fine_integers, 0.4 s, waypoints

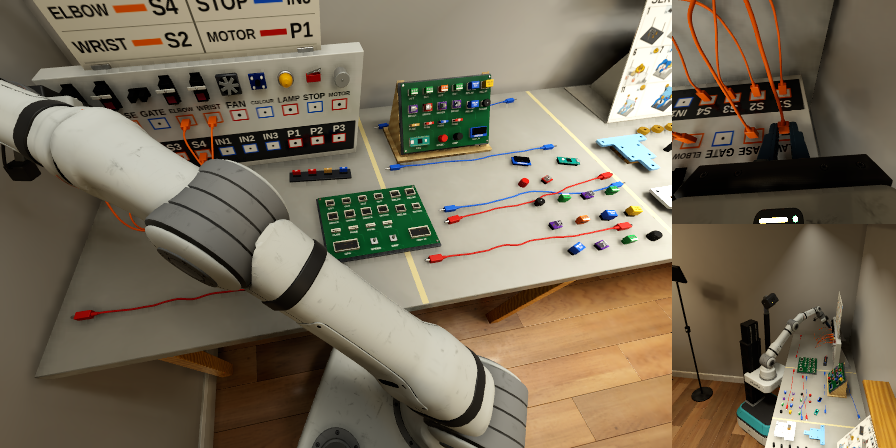R 230 762 158, 52 32 -79, -52 85 0, 15. Base. Head 21 56. Camera -10 175 498, 52 20 -83, 36 -93 0
22980,76243,15847,-6707,24035,2355,1490,0,0,0,3650,9759

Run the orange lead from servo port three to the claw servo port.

23736,76890,15488,-6561,24079,2261,0,14,5,3,3640,9759
